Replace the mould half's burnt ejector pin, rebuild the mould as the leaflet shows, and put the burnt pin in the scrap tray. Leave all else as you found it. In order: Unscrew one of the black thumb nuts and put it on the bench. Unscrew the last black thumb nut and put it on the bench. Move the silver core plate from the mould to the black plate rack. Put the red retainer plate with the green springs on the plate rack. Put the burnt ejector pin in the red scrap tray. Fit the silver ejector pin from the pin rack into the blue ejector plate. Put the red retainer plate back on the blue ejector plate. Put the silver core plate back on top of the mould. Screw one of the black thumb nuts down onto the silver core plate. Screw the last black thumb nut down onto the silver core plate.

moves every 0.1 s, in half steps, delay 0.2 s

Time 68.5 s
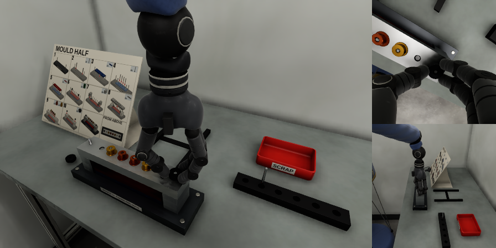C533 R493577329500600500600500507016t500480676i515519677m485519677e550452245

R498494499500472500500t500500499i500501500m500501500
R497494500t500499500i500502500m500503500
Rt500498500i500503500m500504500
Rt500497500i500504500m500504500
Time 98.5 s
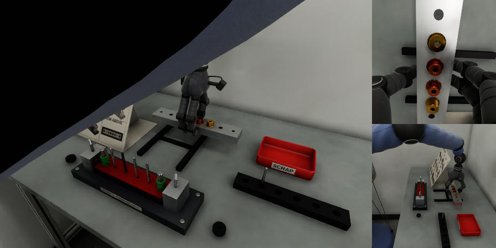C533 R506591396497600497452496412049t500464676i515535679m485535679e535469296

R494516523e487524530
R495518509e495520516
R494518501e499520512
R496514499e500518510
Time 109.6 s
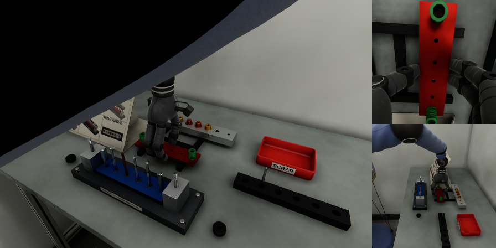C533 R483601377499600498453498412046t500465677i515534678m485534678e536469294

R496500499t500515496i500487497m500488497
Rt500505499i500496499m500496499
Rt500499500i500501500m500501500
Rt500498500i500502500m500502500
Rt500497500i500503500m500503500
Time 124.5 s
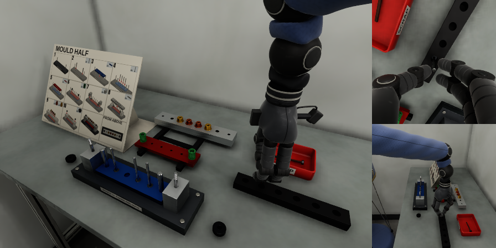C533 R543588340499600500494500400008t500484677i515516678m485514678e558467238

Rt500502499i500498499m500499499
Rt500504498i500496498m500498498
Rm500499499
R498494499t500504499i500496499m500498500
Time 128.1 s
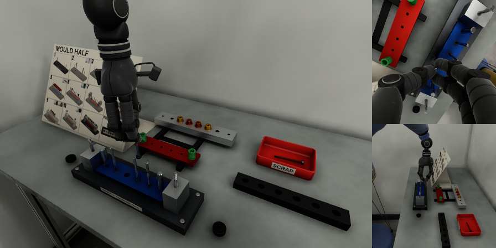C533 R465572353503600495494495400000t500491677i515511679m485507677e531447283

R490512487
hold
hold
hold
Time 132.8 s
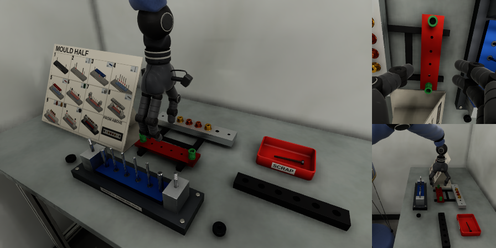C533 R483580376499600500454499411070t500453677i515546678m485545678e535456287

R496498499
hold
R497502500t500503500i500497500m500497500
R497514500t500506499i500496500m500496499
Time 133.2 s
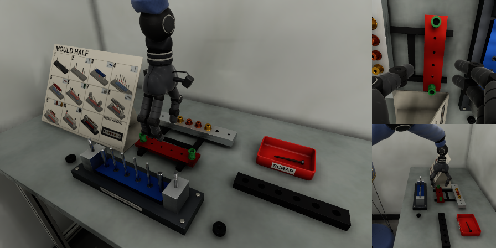C533 R483581376500600500453500412070t500453677i515546678m485545678e535457288

R496532499t500503499i500497500m500497499
R496558499497500500500t500507499i500494500m500494500
R498572499t500499500i500499500m500500501e505544527
R498570499499500502500i500501500e506542522
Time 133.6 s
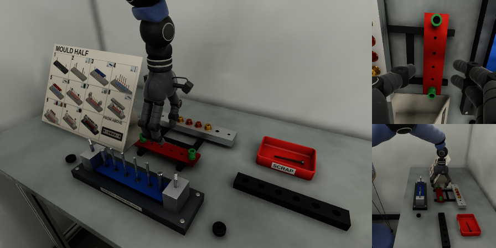C533 R483584377500600500453500412063t500457676i515543678m485542678e535460289

R497552498499498502500i500502500
R497536498
R498524499
R498512499
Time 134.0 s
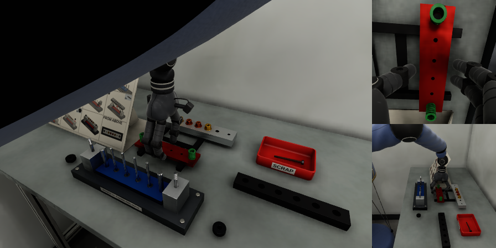C533 R483600377499600497453497412063t500456676i515542678m485542679e536467294

hold
R497498500
Rt500504500i500496500m500495499
Rt500512500i500488500m500487499
hold
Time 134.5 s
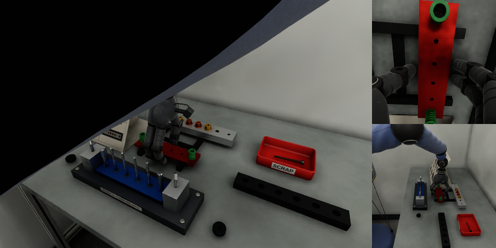C533 R483602377499600498453497412063t500456676i515542678m485542679e537470295

Rt500512500i500488500m500488500
Rt500503499i500498499m500498499
R498496499t500512496i500492497m500492497
Rt500520493i500486495m500485495
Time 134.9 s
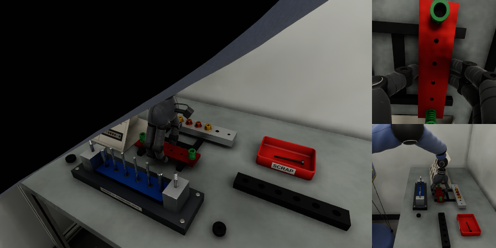C533 R483602377499600498453497412048t500464677i515534679m485534679e537470295

Rt500522493i500484495m500483495
Ri500483496m500482496
hold
hold
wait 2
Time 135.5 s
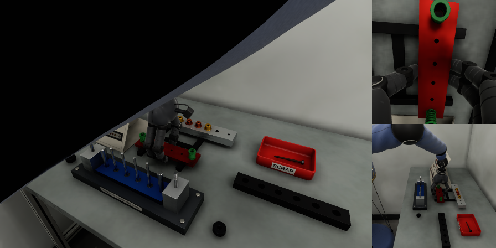C533 R483603377499600498453497412046t500465676i515534678m485533678e537470295

R497494500
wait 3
R496482499
R496464499
R495444496
R495428493e496464479
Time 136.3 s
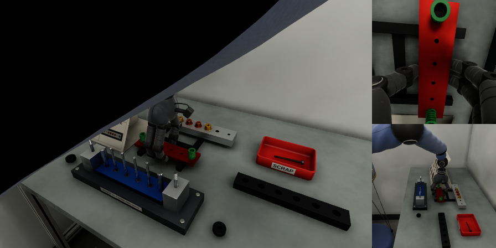C533 R483602377499600498453497412046t500465676i515534678m485533678e536469295

R491414488e494454475
R486410482e495454471
R477420467e497460468
R469438453e502468466
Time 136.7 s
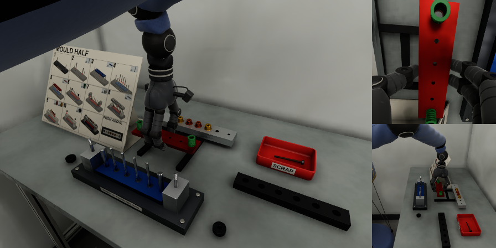C533 R483588375499600498453498412046t500465676i515534678m485533678e536461290

R460454444e507478468
R462468442e509486472
R471480452e509492479
R482486468e507496485
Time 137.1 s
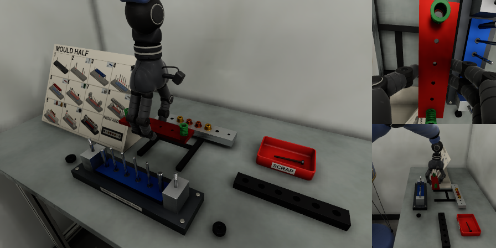C533 R477575366499600499453498412046t500465676i515534678m485533678e536454282

R490494484e503500492
hold
R497496500
hold
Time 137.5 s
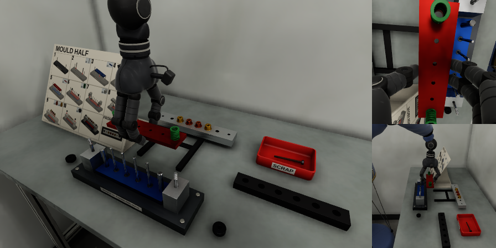C533 R473572359499600498453498411046t500465676i515534678m485533678e537452279

R495496496
R490496484t500518495i500486497m500485496
R482494471t500517495i500487497m500486496
R473496456t500516496i500488497
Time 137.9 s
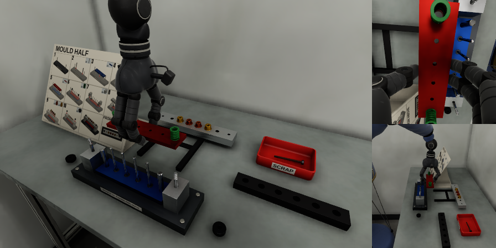C533 R473572359499600498453498412046t500465676i515534678m485533678e537452279

R467498448502500501500t500515496m500487497
R468500450e512502481
R475504455499500502500i500489497m500488497e510502485
R482512468e512510491
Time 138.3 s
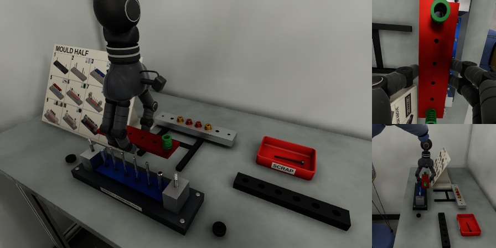C533 R468572351499600499453498412046t500465676i515534678m485534678e539452276

R491516483t500514497i500489498e510516497
R495510493e507510501
Re506506499
hold
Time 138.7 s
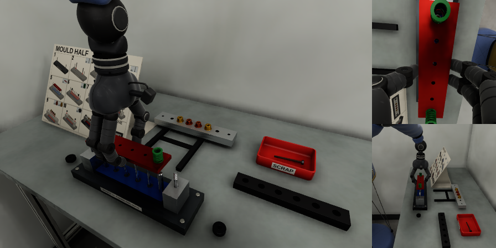C533 R465575344498600498453498412046t500465676i515534678m485534678e540453274

hold
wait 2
R497498500
hold
hold
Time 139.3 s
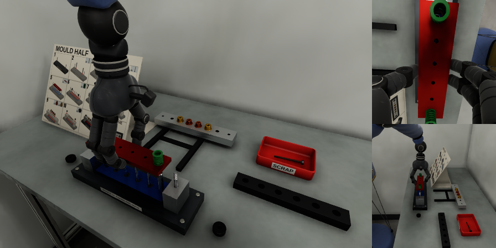C533 R465576344498600498453497412046t500464677i515534678m485533678e540453275

R498496499
Rt500514496
hold
R497498500
R498502499
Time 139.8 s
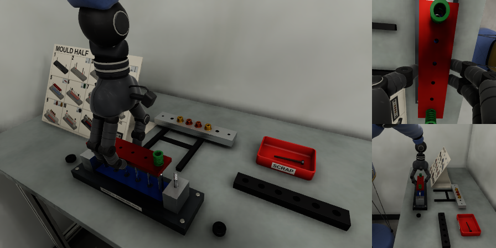C533 R465576344498600498453497412046t500464677i515534678m485533678e540453275

R498504499
R500506497
R498504499
R497504498
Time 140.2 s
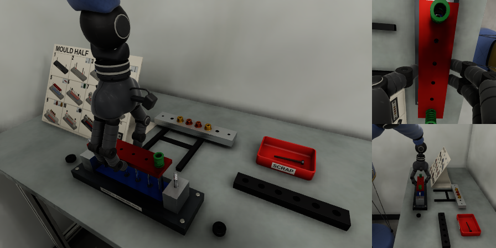C533 R465578344498600498453497412046t500464677i515534678m485534678e540454275

hold
R498498499
hold
hold
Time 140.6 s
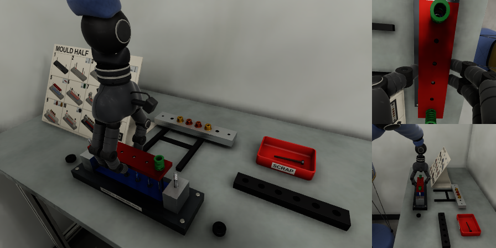C533 R465579344498600498453497412046t500464677i515534678m485534678e541455276

hold
R496504499
R496510499
R498516499
R498518499
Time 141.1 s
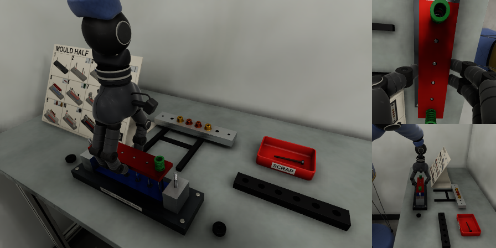C533 R465580344498600498453497412046t500464677i515534678m485534678e541456276

R497524498e505516507
R497530498e504518508
R496532499e507524511
R497534500e509528512
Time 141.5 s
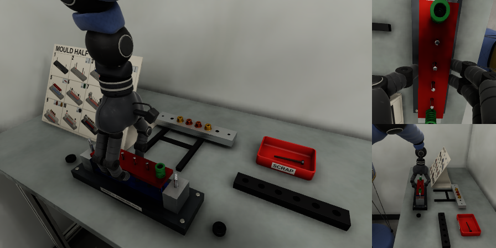C533 R465586343498600498453497412046t500464677i515534678m485534678e541458278

R498530499e508524509
R498524499t500511498i500492498m500491498e506520505
R497516498t500504499i500497499m500497499e506516502
R498512499t500501500i500501500m500501500e506512502
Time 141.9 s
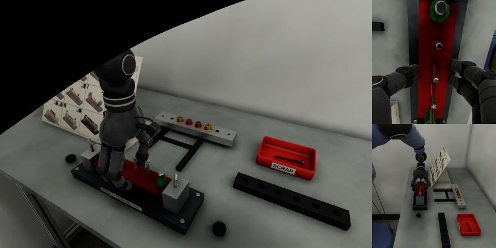C533 R465593343498600498453497412045t500465676i515533678m485533678e542463281

R498504499t500499500i500502500m500502500
Rt500497500i500503500m500503500
Rt500496500i500504500m500504500
Rt500490500i500509500m500509500
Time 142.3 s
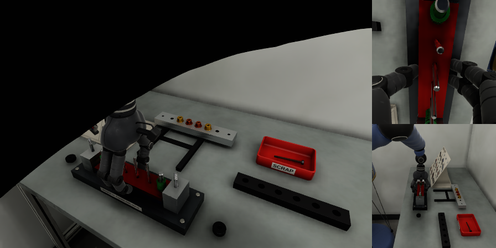C533 R465596343498600498453497412048t500464677i515535678m485535678e542464282

Rt500492500
Rt500495500
hold
R497488500
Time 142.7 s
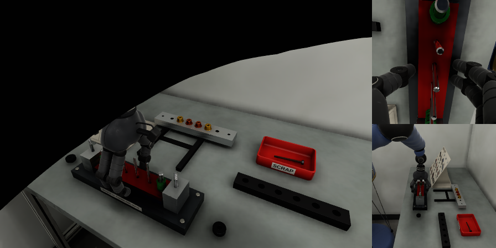C533 R465596343498600498453497412065t500455677i515543678m485542678e542465282

R497472500
R497446500501500498500
R496420499
R496408502501500498500e490448464
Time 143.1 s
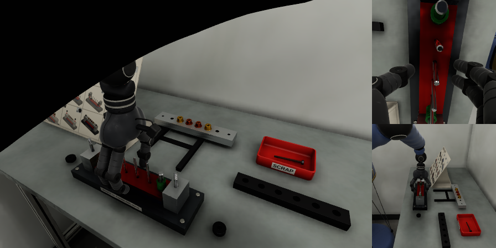C533 R465592344498600498453497412067t500454677i515544678m485544678e542463281

R498414503e489450466
R504432511t500498500i500502500m500502500
R514456524
R527476544
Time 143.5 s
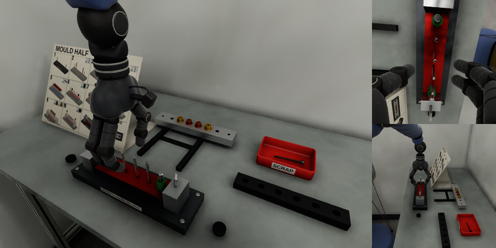C533 R465575344499600500453499412067t500454677i515544678m485544678e540453274

R536488564501500498500e492500517
R545494579e489502524
R550496582e489508527
R554500583501502498500e491512531
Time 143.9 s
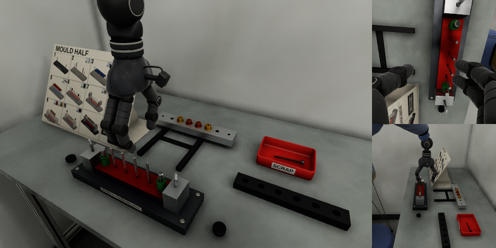C533 R472570355499600499453499411070t500453677i515546678m485545678e539451274

R556504584e489514537
R555508589502500497500e485516542
R556516590e483522548
R555518589e482524549
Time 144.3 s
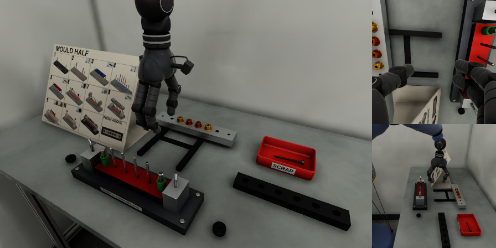C533 R484571373499600499453498412070t500453677i515546678m485545678e536452281

R555520586e481526551
R553522582e481528551
R548520578e478526551
R541518565
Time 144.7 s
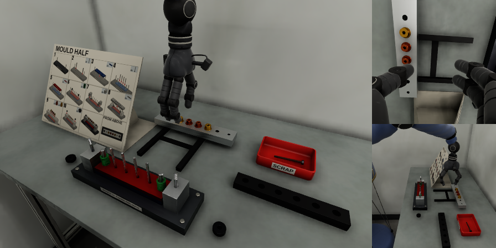C533 R496575392499600499453498412070t500453677i515546678m485545678e531456292

R530510546
R516504525
R505500509
hold
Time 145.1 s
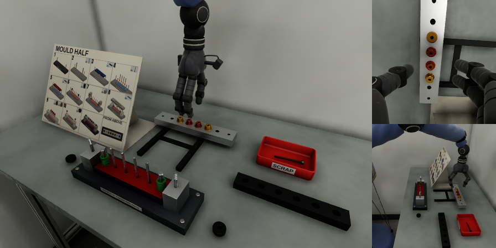C533 R505579404499600499453499412070t500453677i515546678m485545678e527460301

hold
hold
R496516499500502500500t500501500i500499500m500499500
R496538499
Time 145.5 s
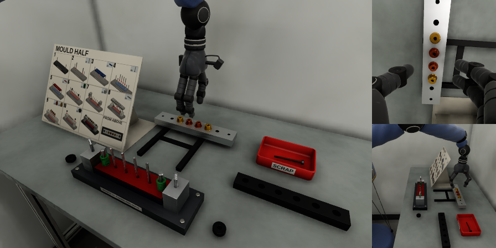C533 R505579405500600500453500412070t500453677i515546678m485545678e526461302

R496564499499500502500
R497578500497500500500e504548524
R498574499e501546524
R497558500500500500500e504540518
